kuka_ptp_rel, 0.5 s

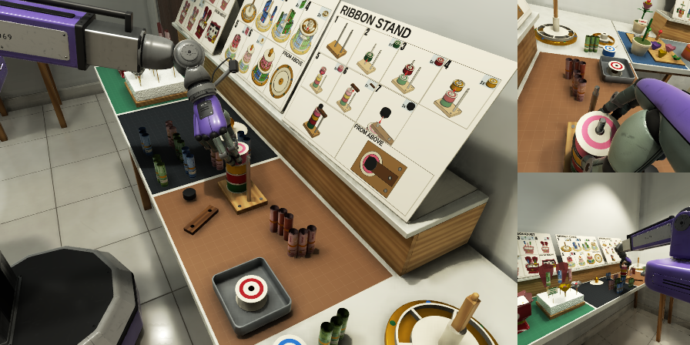R joints 16 78 88 -43 -63 115, 641 -290 119, 39 -12 -91, -31 -95 -1, 51, tips 15 14 122, 23 80 123, 6 80 123, -8 29 64, -17 31 56. Torso joints 715. Base. Camera 444 -988 616, 27 74 -61, 94 -35 0

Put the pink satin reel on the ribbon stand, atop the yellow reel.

PTP_REL {A1 -0.15, A2 0.14, A3 1.4, A4 -0.07, A5 -0.58, A6 0.39}
GRIP(55.5)
SET_thumb({thumb_x -0.8, thumb_y -13.9, thumb_z 2.0})
SET_index({index_x 0.6, index_y 7.7, index_z 0.2})
SET_middle({middle_x 0.0, middle_y 9.9, middle_z 1.8})
SET_ring({ring_x 0.6, ring_y -0.2, ring_z 1.6})
SET_little({little_x -1.0, little_y -0.1, little_z 0.3})
